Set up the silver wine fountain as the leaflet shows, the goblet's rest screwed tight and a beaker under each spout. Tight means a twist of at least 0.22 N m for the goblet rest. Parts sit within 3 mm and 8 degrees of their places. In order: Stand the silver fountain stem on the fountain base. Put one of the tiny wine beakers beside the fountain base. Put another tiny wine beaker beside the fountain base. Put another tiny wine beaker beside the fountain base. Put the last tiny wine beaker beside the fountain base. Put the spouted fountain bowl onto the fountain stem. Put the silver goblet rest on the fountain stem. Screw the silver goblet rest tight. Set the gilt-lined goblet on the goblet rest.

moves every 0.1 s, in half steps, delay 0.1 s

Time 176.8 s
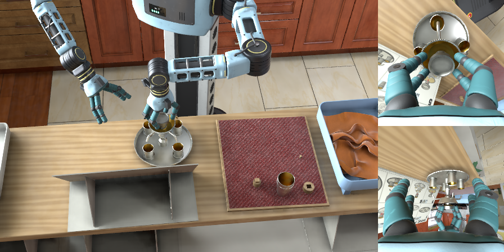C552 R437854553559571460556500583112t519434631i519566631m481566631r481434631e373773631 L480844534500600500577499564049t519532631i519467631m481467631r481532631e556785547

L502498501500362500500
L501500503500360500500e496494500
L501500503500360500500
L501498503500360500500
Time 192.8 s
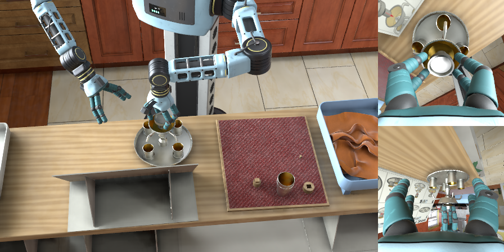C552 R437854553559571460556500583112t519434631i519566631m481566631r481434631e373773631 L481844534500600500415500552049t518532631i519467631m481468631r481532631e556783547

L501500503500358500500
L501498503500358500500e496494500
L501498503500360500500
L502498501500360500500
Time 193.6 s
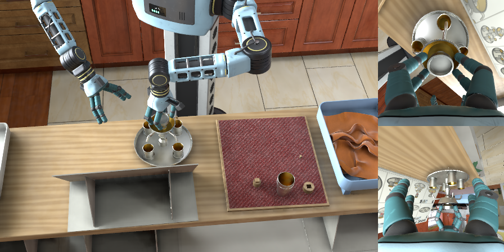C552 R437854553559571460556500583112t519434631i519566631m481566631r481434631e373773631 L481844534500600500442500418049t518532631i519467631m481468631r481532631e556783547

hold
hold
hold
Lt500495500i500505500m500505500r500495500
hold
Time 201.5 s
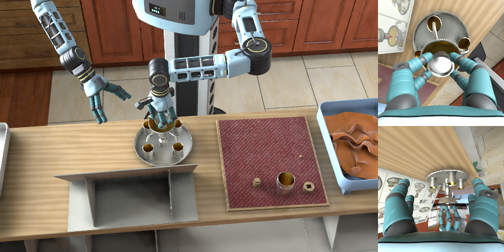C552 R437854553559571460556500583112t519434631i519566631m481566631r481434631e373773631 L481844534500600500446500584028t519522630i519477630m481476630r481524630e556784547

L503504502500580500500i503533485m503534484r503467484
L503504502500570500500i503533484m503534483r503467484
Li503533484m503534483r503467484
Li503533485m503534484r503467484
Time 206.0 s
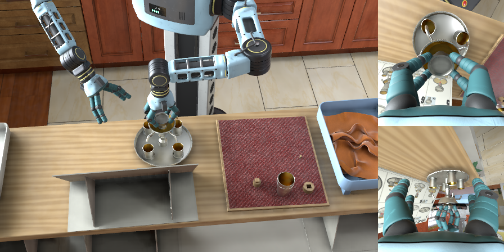C552 R437854553559571460556500583112t519434631i519566631m481566631r481434631e373773631 L481844534500600501594500533031t519523631i519476631m481475631r481525631e556784547

Lt499508500i500493500m500493500r500507500
L502500501t499508500i500492500m500493500r500507500
Lt499505500i500496500m500496500r500504500
L502498501500494500500t500501500m500499500r500501500
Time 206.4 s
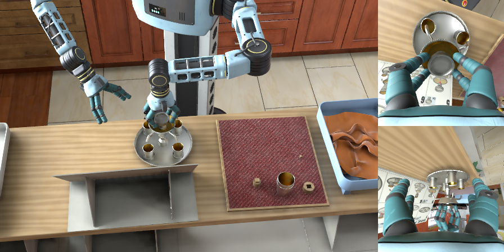C552 R437854553559571460556500583112t519434631i519566631m481566631r481434631e373773631 L481844534500600500594500533046t519531631i519469631m481469631r481531631e556784547

L502498501500456500500
L502498501500412500500
L502500501500376500500
L502500501500362500500
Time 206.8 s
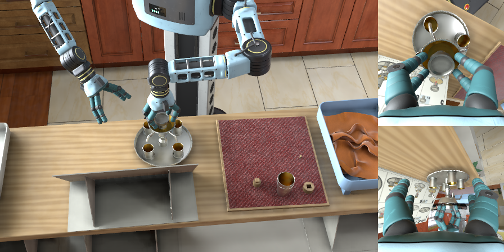C552 R437854553559571460556500583112t519434631i519566631m481566631r481434631e373773631 L481844533500600501590499544049t519532631i519468631m481467631r481532631e556784547

L502500501500358500500
L501498503498358499500e500496500
L502498504498356499500
L501498503498356499500
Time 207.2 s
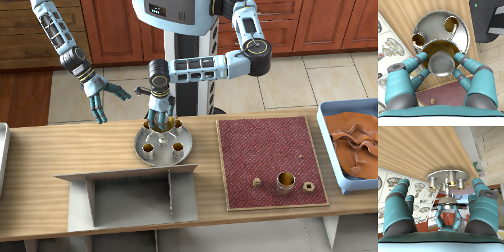C552 R437854553559571460556500583112t519434631i519566631m481566631r481434631e373773631 L481844533500600501534499594048t519532631i519468631m481468631r481532631e556785547

L502500504499356502500
L502500501499358502500e502492501
L502500501499358502500
L502498501500356500500
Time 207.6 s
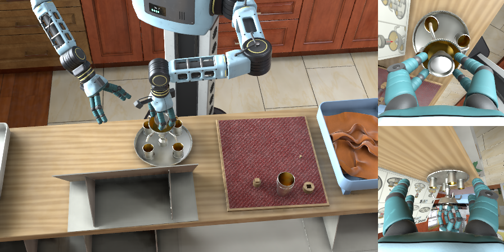C552 R437854553559571460556500583112t519434631i519566631m481566631r481434631e373772631 L481844534500600500446500584048t519532631i519468631m481468631r481532631e556784547

L501498503500356500500
L501498503500356500500
L501500503500358500500
L502500501500358500500
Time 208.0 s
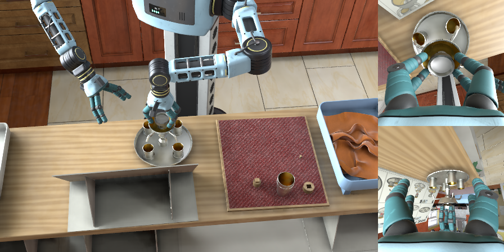C552 R437854553559571460556500583112t519434631i519566631m481566631r481434631e373773631 L481844534500600500402500519048t519532631i519468631m481468631r481532631e556783547

L502500501500356500500
L502498501500356500500e496494500
L501498503500356500500
L501498503500358500500
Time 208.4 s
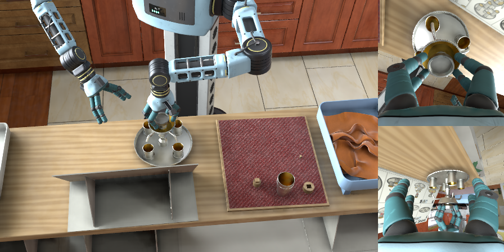C552 R437854553559571460556500583112t519434631i519566631m481566631r481434631e373773631 L481844534500600500419500441048t519532631i519468631m481468631r481532631e556783547

L501500503500358500500
L502500501500356500500
L502500501500356500500e496494500
L502498501500364500500
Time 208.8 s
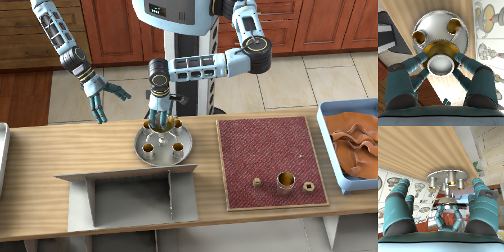C552 R437854553559571460556500583112t519434631i519566631m481566631r481434631e373773631 L481844534500600499477499403048t519532631i519468631m481468631r481532631e556782547

L502498501500402500500
hold
L502500501502480501500
hold
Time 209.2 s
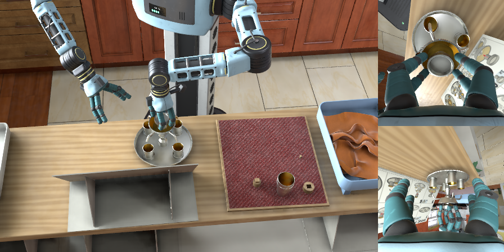C552 R437854553559571460556500583112t519434631i519566631m481566631r481434631e373773631 L481844534500600499546499411048t519532631i519468631m481468631r481532631e556781547

hold
L501498503500500500500
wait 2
Lt500495500i500505500m500505500r500495500
hold
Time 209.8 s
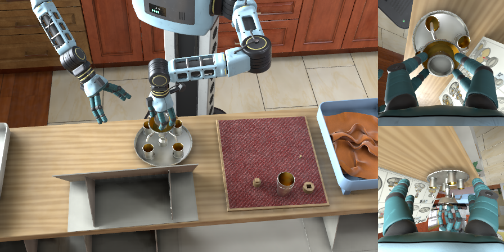C552 R437854553559571460556500583112t519434631i519566631m481566631r481434631e373773631 L481844534500600500549500413048t519532631i519468631m481468631r481532631e556782547

hold
Lt500496500i500505500m500505500r500496500
Lt500496500i500505500r500496500
Lt500496500m500504500r500496500
Lt500501500i500499500m500499500r500499500
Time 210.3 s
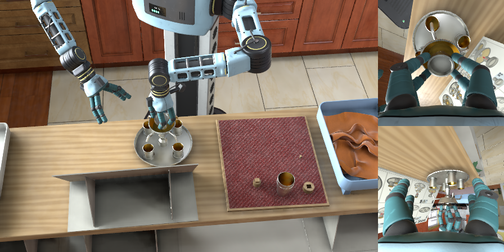C552 R437854553559571460556500583112t519434631i519566631m481566631r481434631e373773631 L481844534500600500549500413037t519526631i519473631m481474631r481526631e556782547

Lt500491498i500514496m500514497r500487497
Lt500482494i500529489m500528490r500473490
Lt500478492i500534486m500533486r500468487
Lt500483494i500527490m500526490r500475490
Lr500475490
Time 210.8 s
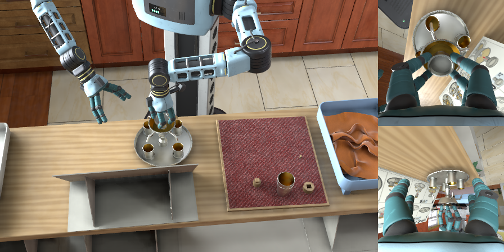C552 R437854553559571460556500583112t519434631i519566631m481566631r481434631e373773631 L480844534500600500548500413032t519523630i519476631m481477630r481524631e556782547

hold
hold
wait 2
L503502502500514500500
L502504501500530500500
